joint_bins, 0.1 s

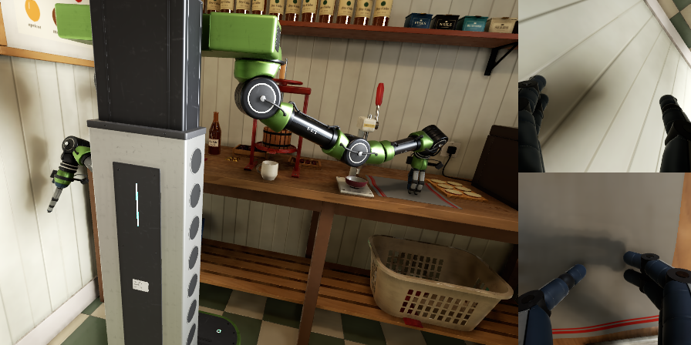R joints 65 62 45 33 -85 124, 442 -849 936, -1 0 -100, -100 9 1, 43, tips 0 -31 145, 12 30 146, -12 30 146. L joints 73 -11 127 -28 -112 -36, 137 600 778, 9 61 -79, -75 -48 -46, 126, tips 0 75 145, 12 -74 147, -12 -74 147. Torso joints 504. Camera -713 -379 1263, 94 15 -29, 19 -98 10

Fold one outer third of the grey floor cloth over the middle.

128 128 126 128 130 127 88 128 128 128 128 128 128 128 128 128 128 128 128 128 128 128 255 128 128 128 128 128 128 128 128 128 128
